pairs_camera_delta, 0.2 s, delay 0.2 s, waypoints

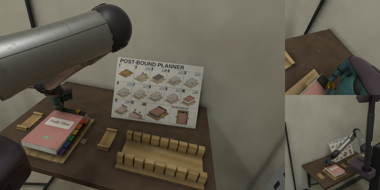R -372 53 825, -8 80 59, -8 -60 80, 6, tips 13 32 124, 16 61 125, 7 45 63, -10 43 56, -22 42 51. Base. Camera 592, 7 -84 -53

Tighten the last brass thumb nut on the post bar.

position x=+2 y=+2 z=+2 rotation rx=+0.2 ry=+1.5 rz=+0.8 grip=-6 thumb thumb_x=+6 thumb_y=+34 thumb_z=-14 index index_x=+6 index_y=-35 index_z=-19 middle middle_x=+0 middle_y=+0 middle_z=+0 ring ring_x=+0 ring_y=+0 ring_z=+0 little little_x=+1 little_y=-1 little_z=+1 | base forward=+0 left=+0 turn_left=+0.0
